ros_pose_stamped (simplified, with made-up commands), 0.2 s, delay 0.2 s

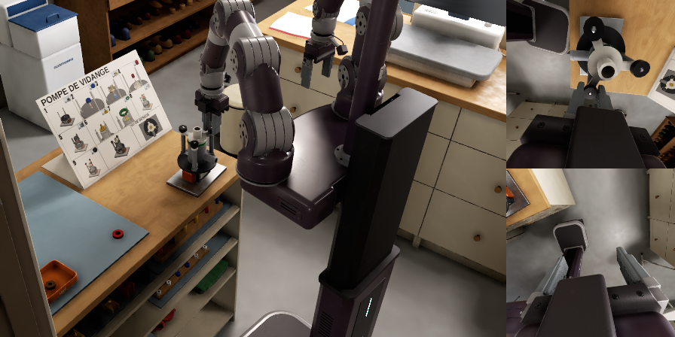R 279 -307 310, 0 0 -100, 0 -100 0, 94. L 443 -22 173, 0 0 -100, 100 9 0, 24. Base. Camera -576 998 1159, 50 -61 -62, -74 -67 6
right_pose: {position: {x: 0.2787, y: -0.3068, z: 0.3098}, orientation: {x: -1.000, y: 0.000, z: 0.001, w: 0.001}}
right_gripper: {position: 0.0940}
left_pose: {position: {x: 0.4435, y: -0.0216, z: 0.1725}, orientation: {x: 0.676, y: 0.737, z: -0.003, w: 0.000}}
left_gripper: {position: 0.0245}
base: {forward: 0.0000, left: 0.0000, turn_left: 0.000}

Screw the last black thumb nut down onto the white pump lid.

right_pose: {position: {x: 0.2783, y: -0.3069, z: 0.3099}, orientation: {x: -1.000, y: 0.000, z: 0.000, w: 0.000}}
left_pose: {position: {x: 0.4425, y: -0.0219, z: 0.1726}, orientation: {x: 0.931, y: 0.365, z: -0.002, w: 0.003}}
left_gripper: {position: 0.0001}
base: {forward: 0.0000, left: 0.0000, turn_left: -0.001}
